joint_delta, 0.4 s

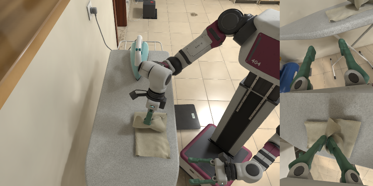R joints 36 28 92 -149 107 69, 527 -224 964, 32 5 -95, -78 -55 -29, 2. L joints 10 -3 64 -98 43 -98, 509 15 853, 63 -73 -26, -76 -65 1, 70. Torso joints 790. Camera 858 88 1642, -45 -49 -75, -74 68 0

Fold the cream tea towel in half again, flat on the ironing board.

R585420277465448446498 L500500500500501499500
